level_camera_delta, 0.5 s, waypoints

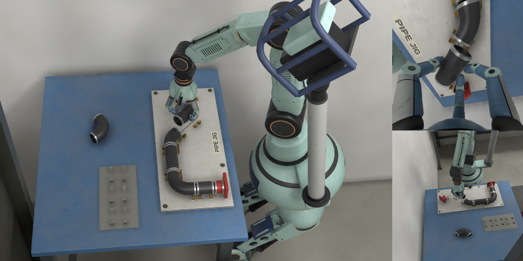R 11 1504 1358, -1 100 0, -77 0 63, 34, tips 0 -38 147, 13 14 144, -12 14 143. Camera 2453, 3 76 65, 100 -4 0

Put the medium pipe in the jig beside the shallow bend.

R500520498501499499485t500518495i495489496m505490496
